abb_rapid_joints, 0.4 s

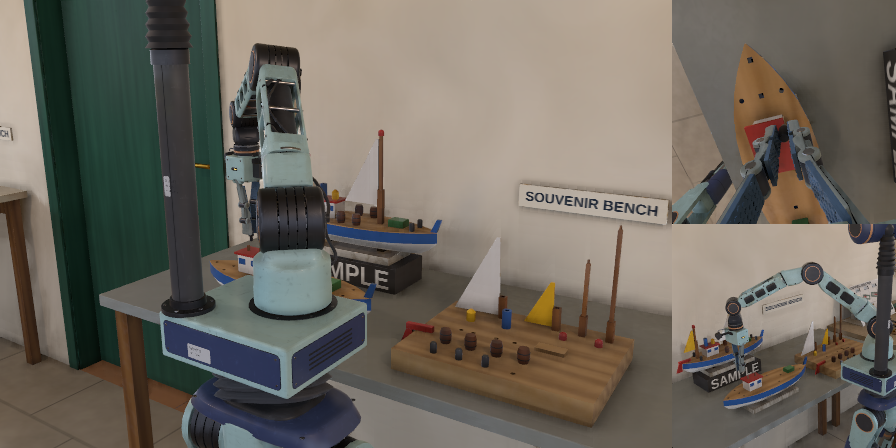R joints -42 46 11 70 -9 66 -37, 431 455 155, -1 -1 -100, 100 1 -1, 12. Torso joints 446. Base. Camera -812 -680 609, 79 55 -26, 57 -82 -1
MoveAbsJ [-42.3,45.6,10.9,70.2,-8.5,65.7,-36.7], vmax, fine, tool0;
g_MoveTo 12.4;
Set_torso [445.5];
Set_base [0.0,0.0,0.0];

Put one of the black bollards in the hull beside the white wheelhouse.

MoveAbsJ [-44.9,53.7,10.6,62.6,-9.4,64.5,-35.0], vmax, fine, tool0;
g_MoveTo 6.7;
Set_base [-0.1,0.1,0.0];
